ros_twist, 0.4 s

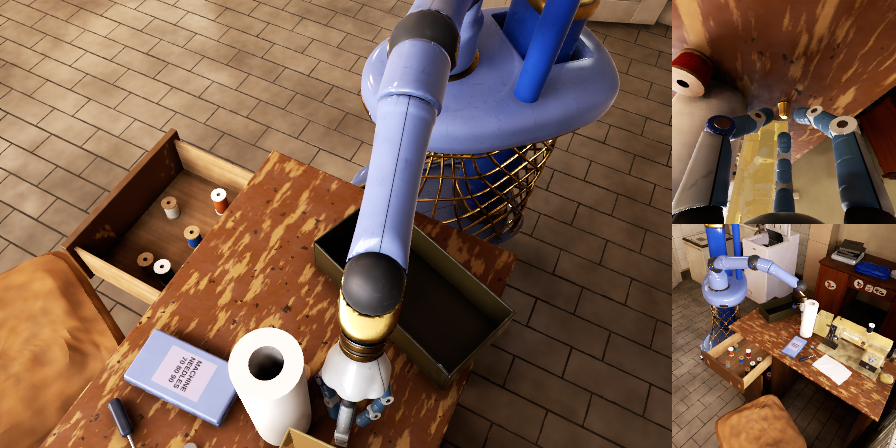R 452 629 186, 21 35 -91, -49 85 20, 28, tips 0 -22 146, 19 11 147, -19 11 146. Camera 521 802 978, -16 -52 -84, -96 29 0

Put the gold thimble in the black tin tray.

twist: {linear: {x: 0.004, y: 0.005, z: -0.016}, angular: {x: 0.00, y: 0.00, z: 0.00}}
gripper: {position: 0.028}
thumb: {thumb_x: 0.000, thumb_y: 0.000, thumb_z: 0.000}
index: {index_x: 0.000, index_y: 0.000, index_z: 0.000}
middle: {middle_x: 0.000, middle_y: 0.000, middle_z: 0.000}
